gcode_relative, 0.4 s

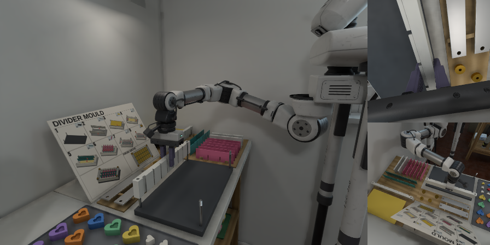R 689 234 82, -1 1 -100, 100 1 0, 20. Base. Camera 343 820 397, 42 -88 -24, -91 -42 -3

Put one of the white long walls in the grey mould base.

G91 G1 X0.5 Y-1.3 Z-22.2 A0.0 B0.0 C0.0 S0.1
